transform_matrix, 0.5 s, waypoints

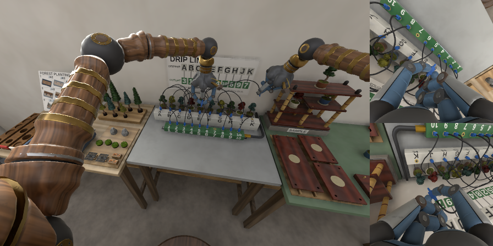R 900 -309 267, 30 30 -91, 64 64 42, 0, tips 0 33 125, 15 2 175, 0 -27 67, -14 2 175. L 804 22 232, 1 1 -100, -100 3 -1, 0, tips 0 -33 125, 15 1 177, 0 27 67, -13 0 175. Base. Camera 121 10 699, 72 12 -69, 16 -99 0
right matrix: -0.704 0.644 0.300 0.900 0.710 0.637 0.300 -0.309 0.002 0.424 -0.906 0.267; gripper: 0.000; thumb: 0.000 0.033 0.125; index: 0.015 0.002 0.175; middle: 0.000 -0.027 0.067; ring: -0.014 0.002 0.175
left matrix: -0.031 -0.999 0.007 0.804 -0.999 0.032 0.015 0.022 -0.015 -0.006 -1.000 0.232; gripper: 0.000; thumb: 0.000 -0.033 0.125; index: 0.015 0.001 0.177; middle: 0.000 0.027 0.067; ring: -0.013 0.000 0.175
base: 0.000 0.000 0.000

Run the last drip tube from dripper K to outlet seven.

right matrix: -0.702 0.540 0.464 0.853 0.712 0.531 0.460 -0.361 0.003 0.653 -0.757 0.186; thumb: 0.000 0.035 0.122; index: 0.009 0.002 0.173; middle: 0.001 0.008 0.026; ring: -0.009 0.002 0.172
left matrix: -0.035 -0.880 0.473 0.767 -0.999 0.033 -0.011 -0.066 -0.006 -0.473 -0.881 0.151; thumb: 0.000 -0.034 0.120; index: 0.006 0.000 0.172; middle: 0.001 -0.008 0.026; ring: -0.003 0.000 0.170
